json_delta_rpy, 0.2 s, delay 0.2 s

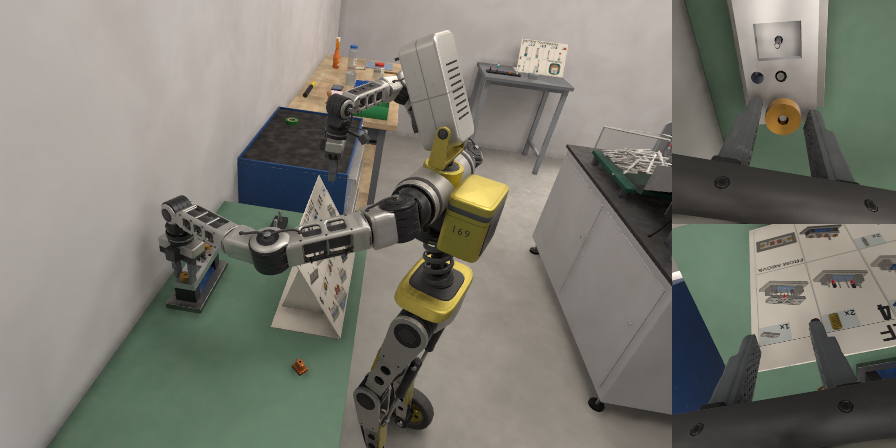R 365 4 302, 0 0 -100, -42 91 0, 44. L 531 451 102, 0 0 -100, -99 -14 0, 38. Base. Camera -248 1038 910, 41 -73 -55, -83 -54 9

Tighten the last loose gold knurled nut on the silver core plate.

{"left": {"position": {"x": 0.3, "y": -0.3, "z": 0.2}, "rotation": {"roll": 0.0, "pitch": 0.0, "yaw": 12.6}, "grip": 0.00}}
